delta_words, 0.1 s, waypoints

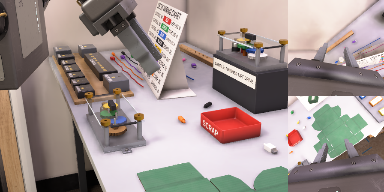R 6 146 551, 57 82 -5, -9 0 -100, 50. L 124 72 1620, 59 75 30, -35 57 -74, 50. Base. Camera 1272, -1 35 94, 100 3 0

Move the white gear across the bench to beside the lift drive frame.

R right 0 L left 12 down 3 away 27 ccw 3 tipleft 1 B500500500
